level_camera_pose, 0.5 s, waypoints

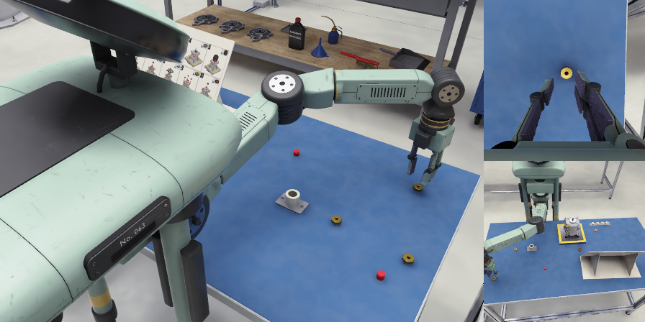R 451 734 911, 0 100 0, 64 0 -77, 36. Base. Camera 796, 0 61 79, 100 0 0
R613684478500600500564500423036 B500500500

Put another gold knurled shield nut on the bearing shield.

R614694477
